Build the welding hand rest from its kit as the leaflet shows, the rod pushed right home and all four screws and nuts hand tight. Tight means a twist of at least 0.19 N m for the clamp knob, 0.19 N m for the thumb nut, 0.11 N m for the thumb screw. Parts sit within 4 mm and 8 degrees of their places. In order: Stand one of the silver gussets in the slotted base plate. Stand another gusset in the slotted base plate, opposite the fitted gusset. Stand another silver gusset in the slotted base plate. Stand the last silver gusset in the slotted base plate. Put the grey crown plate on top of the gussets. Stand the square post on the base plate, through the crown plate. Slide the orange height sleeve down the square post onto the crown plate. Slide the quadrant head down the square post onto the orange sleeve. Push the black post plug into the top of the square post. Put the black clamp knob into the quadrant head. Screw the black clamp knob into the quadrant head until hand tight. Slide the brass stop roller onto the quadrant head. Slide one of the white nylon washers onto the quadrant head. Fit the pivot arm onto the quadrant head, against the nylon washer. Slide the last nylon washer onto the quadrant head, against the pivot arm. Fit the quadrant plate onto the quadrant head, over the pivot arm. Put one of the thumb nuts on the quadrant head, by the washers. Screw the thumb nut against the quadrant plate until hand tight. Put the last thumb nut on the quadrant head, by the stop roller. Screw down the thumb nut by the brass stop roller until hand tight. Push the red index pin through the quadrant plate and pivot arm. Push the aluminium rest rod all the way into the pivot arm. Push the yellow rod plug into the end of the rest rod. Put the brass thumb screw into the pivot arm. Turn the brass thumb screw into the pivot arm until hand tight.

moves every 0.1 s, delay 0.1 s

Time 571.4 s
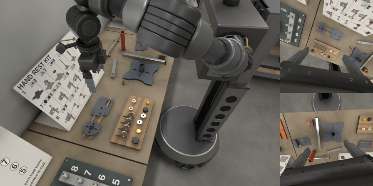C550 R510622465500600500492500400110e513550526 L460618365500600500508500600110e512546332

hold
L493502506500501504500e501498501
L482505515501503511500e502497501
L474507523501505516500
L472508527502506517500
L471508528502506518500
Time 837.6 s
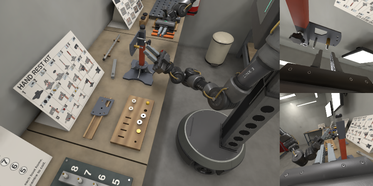C550 R526636467467500406406500533010e602601556 L506630429425436517468512406026e588649369

L500500500
hold
L500500499501500499510
L499503494503500493500
L497506490505500487500
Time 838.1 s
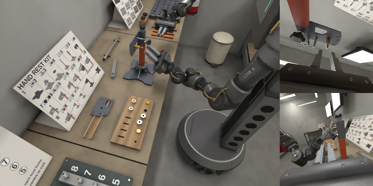C550 R525636467467500406406500533010e602601556 L506630429424437517468513406035e589649369

L496508487507500483500
L495509486507499482500
L495511485507499482500
L494512484507499482500
L493512484508499482500
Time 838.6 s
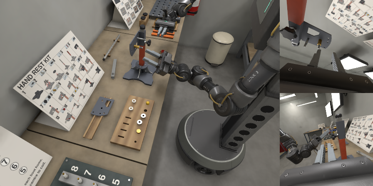C550 R525636467467500406406500533010e602601556 L504634422409459510475532408036e593650363

L493512485508499482500
L492513486508498482500
L492514485507498482500
L491515485507498482500
L491517483508498482500
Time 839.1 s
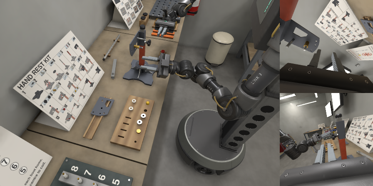C550 R525636467467500406406500533010e602601556 L500641415401487504490549413036e596650359

L490517483508498482500
L490517483507498483500
L490517484507498483500e492497493
L490517485507497483500
L490518486507497482500
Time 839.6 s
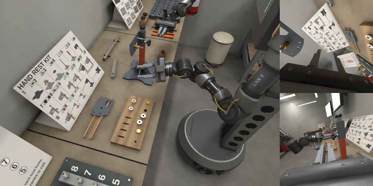C550 R525636467467500406406500533010e602601556 L495649407401516501509560420036e596650355

L491519486507497482500
L493518487507497482500
L494517488507497482500
L495516489507497482500
L495516490507496482500
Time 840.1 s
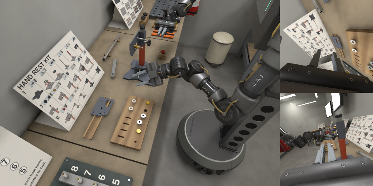C550 R525636467467500406406500533010e602601556 L491658401410544500531563429036e591648354

L495516491506496482500
L495517492506496482500
L496517492505496482500
L497516492505496482500
L498515492505496482500
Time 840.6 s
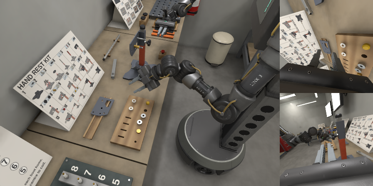C550 R525637467467500406406500533010e602601556 L489666396427568500554557438036e587647355

L499515493505496482500
L500515495504496482500
L501514496503496482500
L501513496503495481500
L502511496503495480500
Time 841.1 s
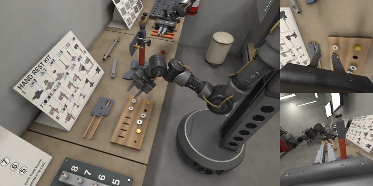C550 R525636467467500406406500533010e602601556 L489673394451587501573542446036e584647366

L503509497503495481500
L503509498502496482500
L504509499501496481500
L504508498500495481500
L504507498500495481500
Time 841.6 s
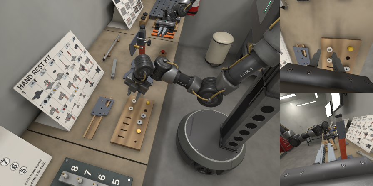C550 R525636467467500406406500533010e602601556 L490678393481598502587517453036e573643372

L504506498499496483500
L503503500500498489500
hold
hold
hold
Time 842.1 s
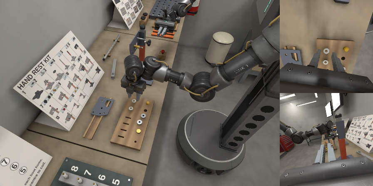C550 R525637467467500406406500533010e602601556 L492680392500600501591500458036e565637375

hold
L500507500499499500496
L500514500
L500516500
L500513500
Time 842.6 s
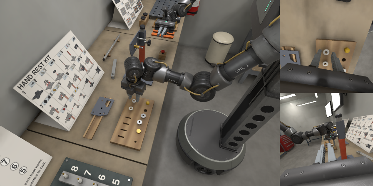C550 R525637467467500406406500533010e602601556 L492683392500600500591500458032e565638376

L500507500
hold
hold
hold
L500500500499500500495
hold
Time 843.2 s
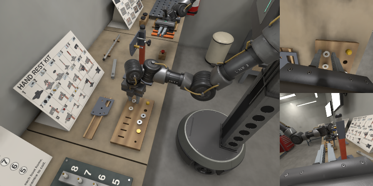C550 R525637467467500406406500533010e602601556 L492686392500600500591500458032e566638377

hold
L500500500500500500495
hold
L500499500500500500495
hold
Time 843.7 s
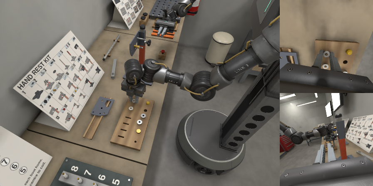C550 R525637467467500406406500533010e602601556 L491686392500600499591500458021e565638377

hold
hold
L500500500500500500495
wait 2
L501494500
L501488500
L500484499
L500483500500500501500
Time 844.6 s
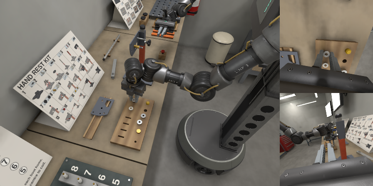C550 R525637467467500406406500533010e602601556 L492684392500600499591500458021e565638376

L499484500499500506500
L499486502498500512500
L500487504498500516500
L501485505498500517500
L501484506498501517500
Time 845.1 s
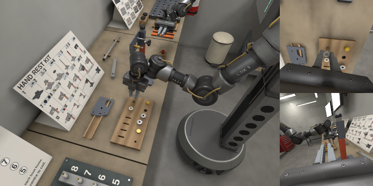C550 R525637467467500406406500533010e602601556 L491677393487599497590511458021e568640371

L502484507499501516500e510505478
L502484508500501516500
L503482509501501517500
L504482510501501517500
L505480511502501516500
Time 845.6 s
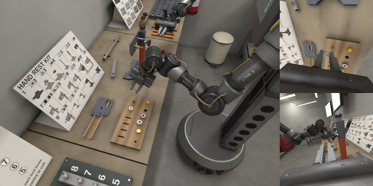C550 R525637467467500406406500533010e602601556 L492669396460591496583535457021e574642360

L507478513502502516500
L508476515503502516500
L510475518504502516500
L512475520505503516500
L513476520505503514500
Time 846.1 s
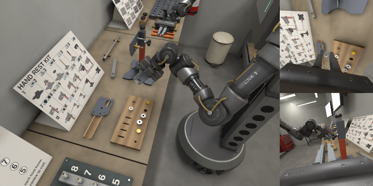C550 R525636467467500406406500533010e602601556 L496658403436577500569558457021e568635342

L513478519505503512500e444434477
L514479521505502511500e443429493
L513480519505502511500
L513481518506502510500
L512481519506502511500
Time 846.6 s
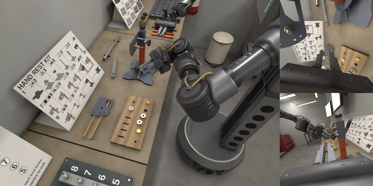C550 R525637467467500406406500533010e602601556 L501647412420560508552575460021e539601333

L511480521507502512500
L509477524507502513500e474454555
L509477526508503513500e485474550
L509477527509503514500e491487546
L508478527510503514500e495495543
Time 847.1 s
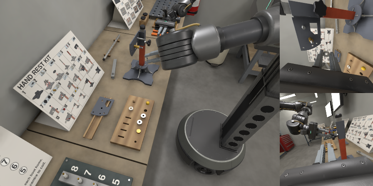C550 R525637468467500406406500533010e602601556 L507638422411541518535588468021e523574355

L507481526511502513500e498500539
L505483524512502513500e500501536
L503485522512503512500e501503532
L500487520512503511500e503504528
L498490518512503510500
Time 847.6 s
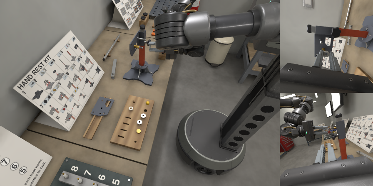C550 R525636467467500406406500533010e602601556 L510629434405517528513598485021e522573373

L497493515512502509500e503486540
L497496509508501506500e502482534
L497497504
hold
L500500498500500500500
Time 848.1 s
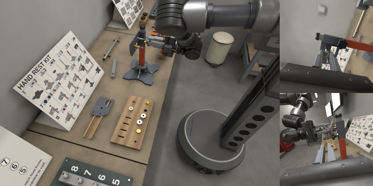C550 R525637468467500406406500533010e602601556 L508626441405500532500600500021e523569387

hold
hold
L497501502
L495501503e500502498
L493501503
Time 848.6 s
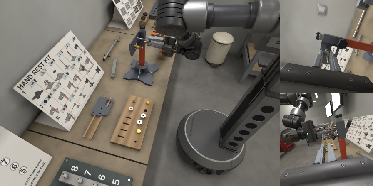C550 R525636467467500406406500533010e602601556 L508626440405500532500600500021e523569387

L494500502e500504496
L496500502
hold
hold
hold
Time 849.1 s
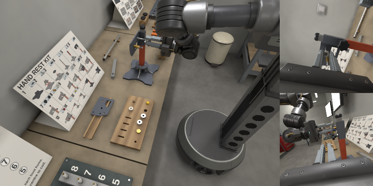C550 R525636467467500406406500533010e602601556 L506626441405500532500600500021e523570386

hold
L500499499
L500498499e499503495
hold
hold
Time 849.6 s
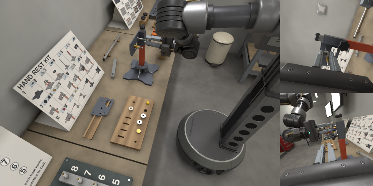C550 R525637467467500406406500533010e602601556 L506626441405500532500600500021e523570386

hold
hold
L499500500
L498500501e500503497
hold
L498500500e500505495
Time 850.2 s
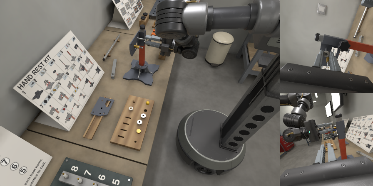C550 R525637467467500406406500533010e602601556 L505626442405500532500600500021e523571385

L498500500
L497500501
hold
L498499501
hold
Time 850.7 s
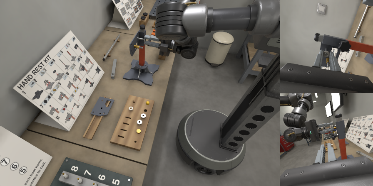C550 R525637467467500406406500533010e602601556 L504626442405500532500600500021e523572384

hold
hold
L497500501
L494500502
L493500503
L493500503
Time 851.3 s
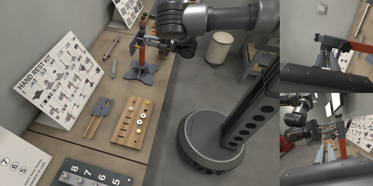C550 R525636467467500406406500533010e602601556 L503626442405500532500600500021e523571384

L493500502
L492499502
L492499502
L492499502
L492500503
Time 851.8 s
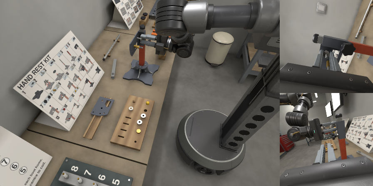C550 R525637467467500406406500533010e602601556 L499626443405500532500600500021e523569385

L493500503
L495500502
L497500501
L497500501
L498499501
